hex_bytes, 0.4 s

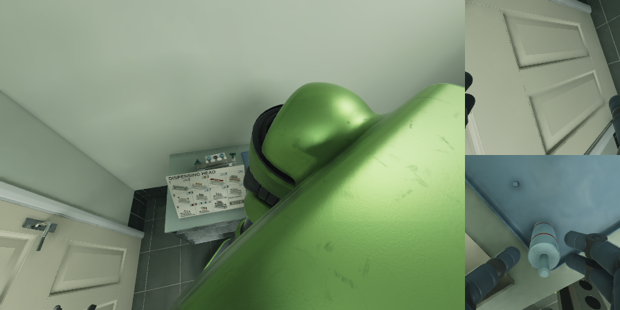R 176 914 367, 0 100 0, 94 0 -34, 42, tips 0 -30 145, 12 29 146, -12 29 146. L -571 808 -162, -65 71 28, 65 71 -27, 126, tips 0 75 145, 12 -74 147, -12 -74 147. Base. Head -52 55. Camera 992, 0 82 57, 100 0 0

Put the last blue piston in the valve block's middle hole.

800800800800800800C4780082E8008007CD8008007CB7FF800800800800800800000800800800800800800800800800800800800800800
